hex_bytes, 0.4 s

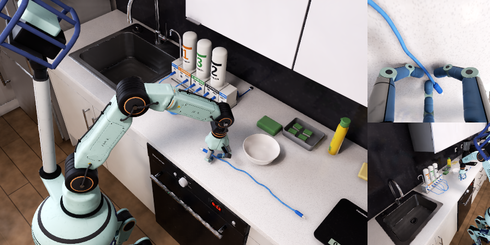R 124 1169 970, -7 100 5, -99 -7 11, 22, tips 0 -19 132, 17 10 132, -16 9 133. Base. Camera 2080, 0 71 71, 100 0 0

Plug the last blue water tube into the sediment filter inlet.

800800800800800800E8F80083D80D7CF7E780D8417DA7FA800800800
